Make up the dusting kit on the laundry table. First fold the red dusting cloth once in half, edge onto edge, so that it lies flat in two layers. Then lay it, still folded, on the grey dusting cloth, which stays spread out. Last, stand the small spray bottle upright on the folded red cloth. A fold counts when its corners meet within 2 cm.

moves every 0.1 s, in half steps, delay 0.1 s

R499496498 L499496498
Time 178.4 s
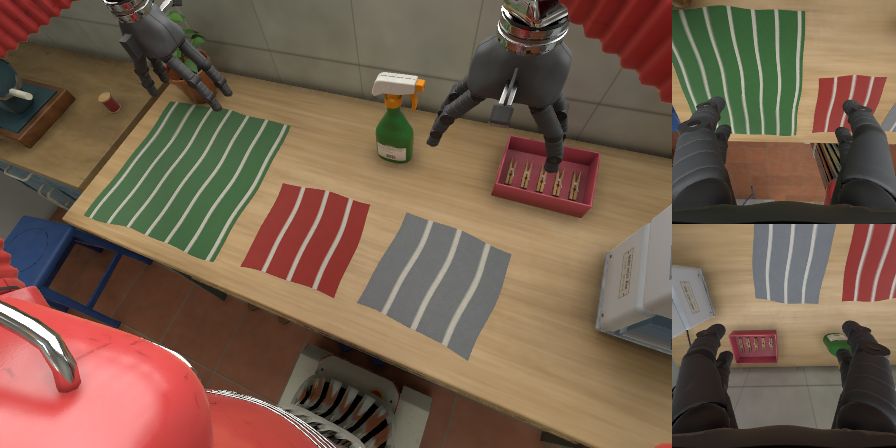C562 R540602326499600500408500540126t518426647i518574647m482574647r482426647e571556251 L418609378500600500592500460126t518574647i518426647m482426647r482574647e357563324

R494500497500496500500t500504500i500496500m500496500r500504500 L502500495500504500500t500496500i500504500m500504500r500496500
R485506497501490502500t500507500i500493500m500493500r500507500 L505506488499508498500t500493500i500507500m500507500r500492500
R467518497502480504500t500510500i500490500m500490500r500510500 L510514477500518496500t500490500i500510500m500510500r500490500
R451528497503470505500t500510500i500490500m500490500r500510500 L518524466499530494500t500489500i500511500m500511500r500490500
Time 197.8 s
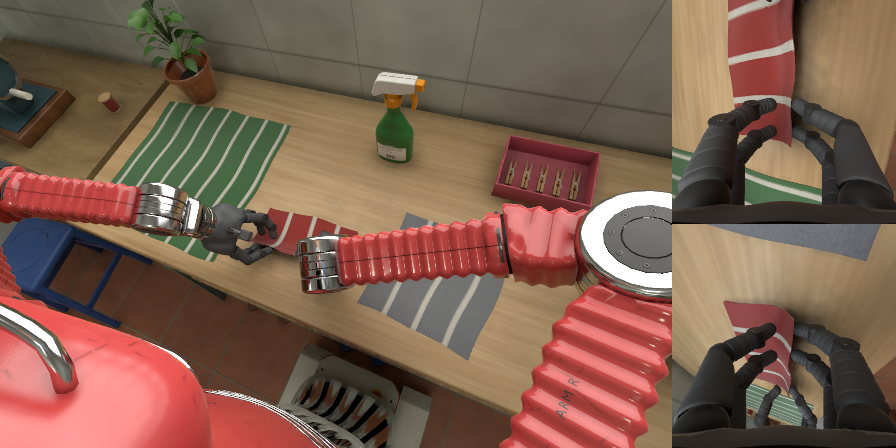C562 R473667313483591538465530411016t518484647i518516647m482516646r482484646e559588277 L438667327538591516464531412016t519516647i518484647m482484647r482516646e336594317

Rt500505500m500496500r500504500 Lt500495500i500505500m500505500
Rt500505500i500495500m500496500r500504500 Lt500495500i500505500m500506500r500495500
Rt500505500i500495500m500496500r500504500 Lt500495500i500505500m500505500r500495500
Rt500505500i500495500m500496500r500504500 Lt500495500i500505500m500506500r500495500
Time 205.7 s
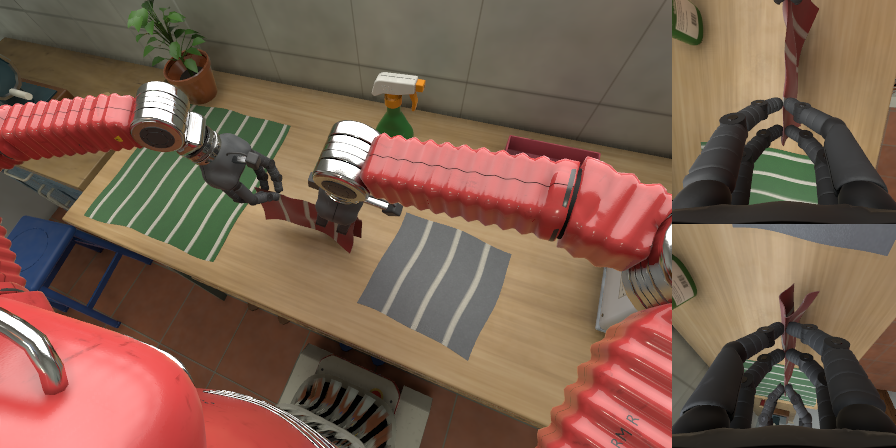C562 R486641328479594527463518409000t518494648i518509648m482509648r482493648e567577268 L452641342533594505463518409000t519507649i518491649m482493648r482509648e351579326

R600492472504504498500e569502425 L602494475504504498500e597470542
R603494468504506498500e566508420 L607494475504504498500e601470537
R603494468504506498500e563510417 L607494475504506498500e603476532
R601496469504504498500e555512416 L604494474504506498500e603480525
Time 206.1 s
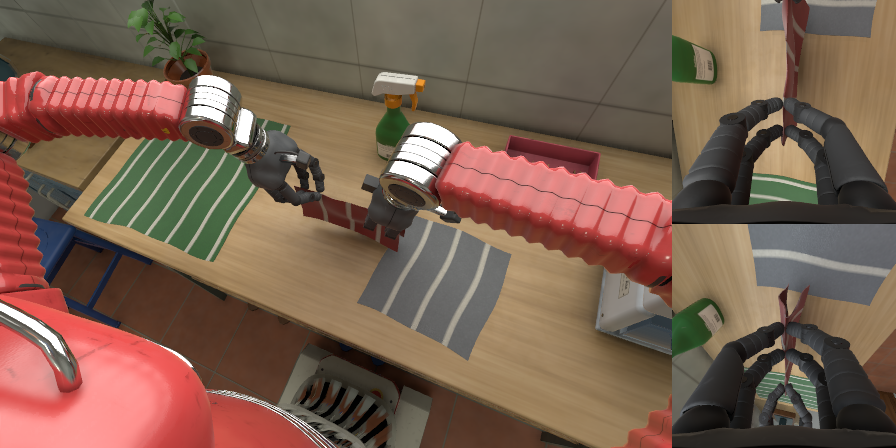C562 R508640322481593531460521411000t518494648i518509648m482509648r482493648e581578251 L474640337534594505459520411000t519507649i518491649m482493648r482509648e373573334

R603494468504504498500 L604494474505506497500e607484518
R605496467504506498500 L606496473504504495500e606488512
R603496468503506496500 L607494475504504495500
R600496470501504497500 L604494474504504498500
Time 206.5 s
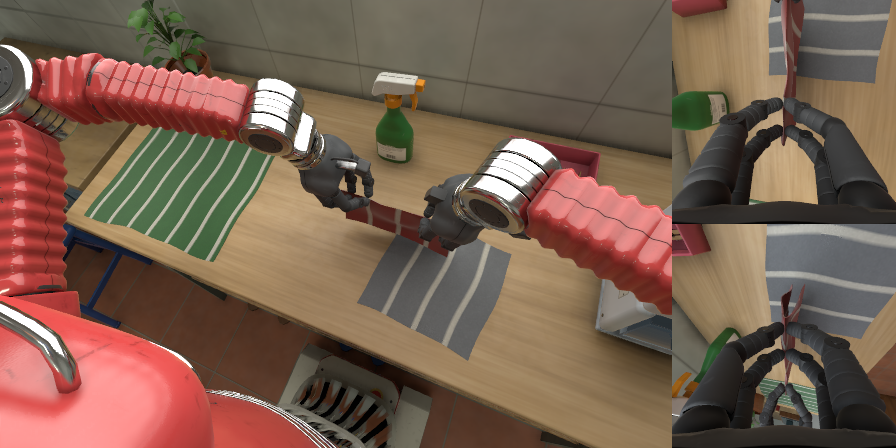C562 R530639316483593534457524413000t518494648i518509648m482509648r482493648e591582232 L496640332536593507457523413000t519507649i518491649m482493648r482509648e395570337

R593496471501504497500 L596494476504506498500
R584496474502504499500 L584496478
R556494482502504499500 L558496485503502496500
R532498488 L533498489e532494492
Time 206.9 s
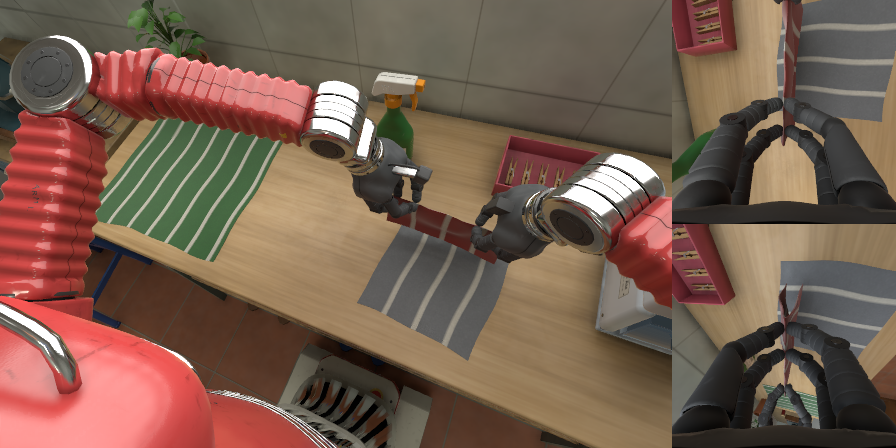C562 R547639311485592535455525415000t518494648i518509648m482509648r482493648e595586218 L515639328537593507454525415000t519507649i518491649m482493648r482509648e412570336

R509512484 L509512484
R492532472e502506483 L491532475
R477550460 L479552459500502500500
R471562450498500501500 L472562451498502501500
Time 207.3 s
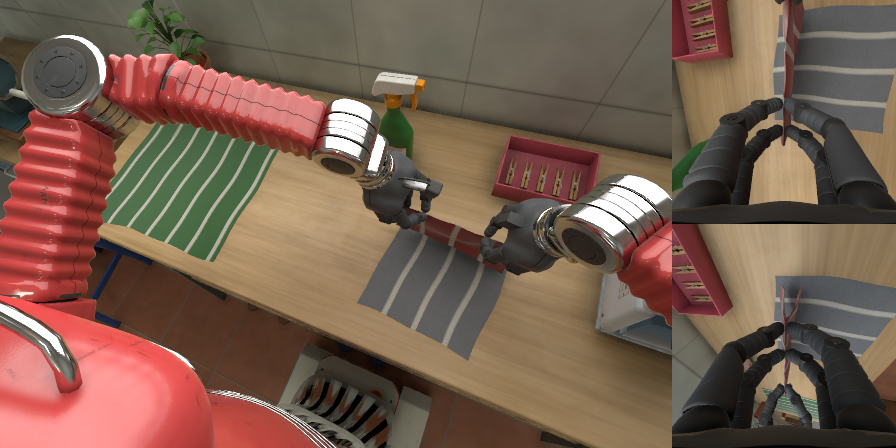C562 R545647305485592535454525415000t518494648i518509648m482509648r482493648e596588214 L513648322537593507454525415000t519507649i518491649m482493648r482509648e414571336

R471564445496500502500 L471562445496500502500
R472558447496500502500 L472558447496500502500
R473550453496500502500 L472550451496500502500
R477544456496500502500 L474546455
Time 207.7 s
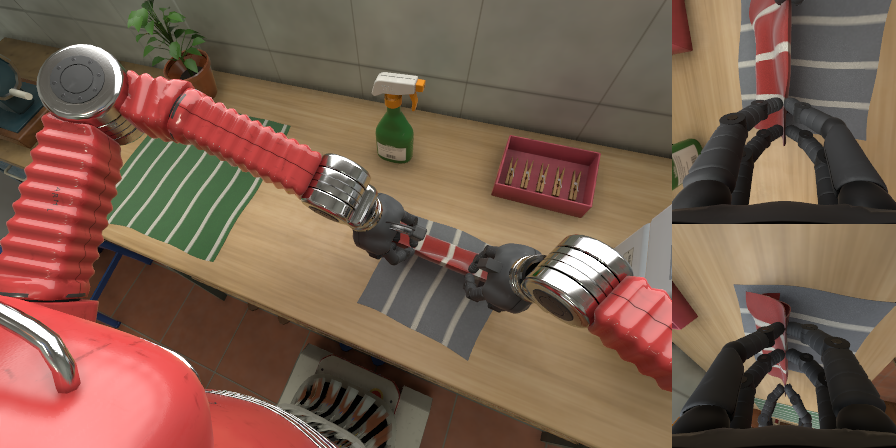C562 R540659295484593533454523414000t518494648i518509648m482509648r482493648e597593209 L508659313536593505454523414000t519507649i518491649m482493648r482509648e415575337

R479540459 L479540459496500502500
R481534465498500501500 L481534465
R486524473498500501500 L486524473
R491514482 L492514484
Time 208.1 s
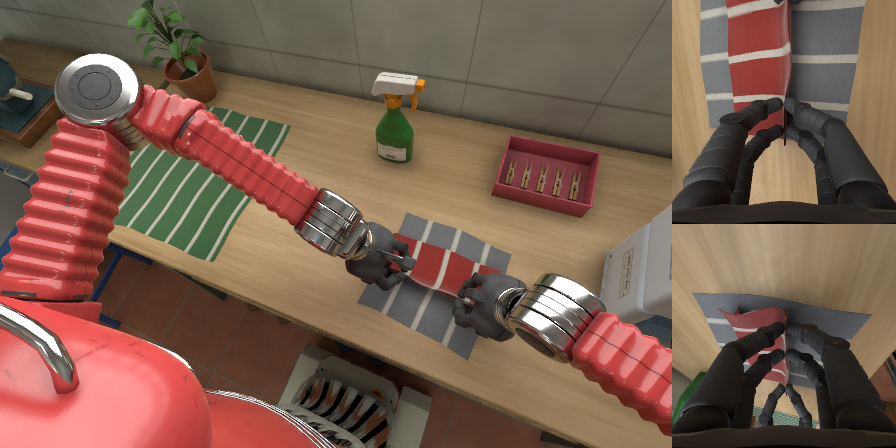C562 R537667288483593532454521414000t518494648i518509648m482509648r482493648e597597207 L504667305535594504454521414000t519507649i518491649m482493648r482509648e416579338

L496504493
Ri500487495m500487494r500512494 L498500496498500501500t500489495i500514494
Rt500504497i500493496m500492496r500506496 Lt500495497i500508496m500507496r500493496
Rt500494498i500503498m500503498r500495498 Lt500505498i500497498m500496498r500503498
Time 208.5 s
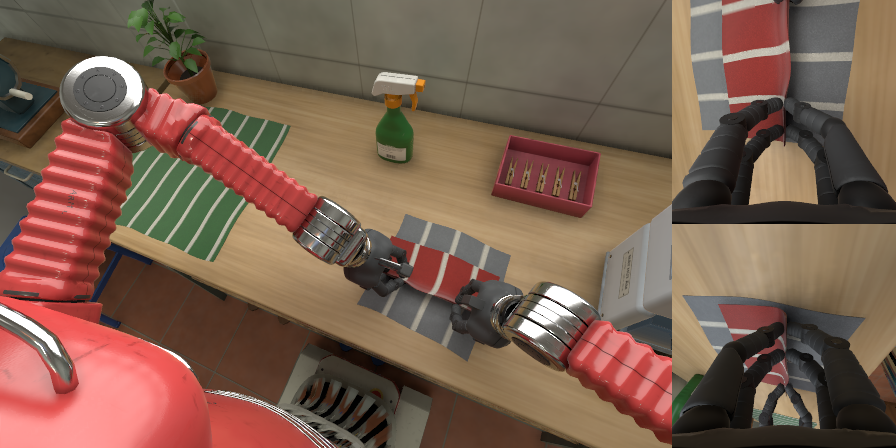C562 R536667287483593532454521414001t518493648i518510648m482509648r482492648e597597206 L504667305535594503453520414000t519507648i518491648m482492648r482509648e416580338

Rt500487499i500510499m500510499r500488499 Lt500512498i500490498m500488498r500510498
R499498498t500487499i500511499m500512499r500487499 Lt500513499i500488499m500487499r500511499
Li500490500
Ri500504500m500505500r500495500 Li500495500m500495500
